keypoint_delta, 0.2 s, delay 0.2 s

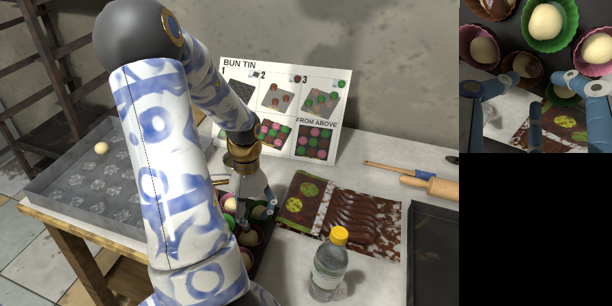R 35 627 505, 7 99 -11, 44 6 90, 48, tips 0 -32 147, 28 16 147, -28 16 147. Base. Camera 706, -2 64 77, 100 3 0

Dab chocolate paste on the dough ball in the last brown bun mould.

R500494500500499501501499500t500500500i500500500m500500500 B500500500
